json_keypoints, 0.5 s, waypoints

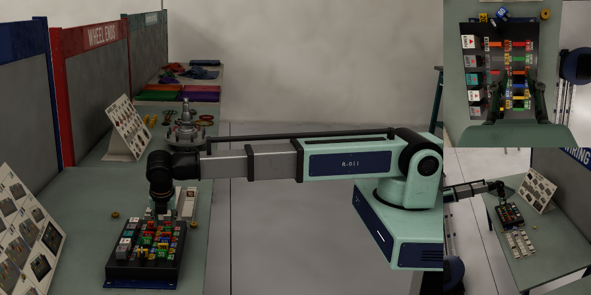R 724 -38 957, 2 -39 -92, -100 -3 -1, 38. Base. Camera 556 1092 1578, 0 -95 -32, -100 -1 2
{"arm": {"points": [722.1, 9.6, 1066.8, 753.2, -36.7, 956.7, 695.4, -38.6, 956.3]}, "base": [0.0, 0.0, 0.000]}

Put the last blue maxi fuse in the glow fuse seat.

{"arm": {"points": [736.7, -158.3, 1106.2, 779.6, -141.8, 991.2, 730.5, -177.9, 984.0]}}
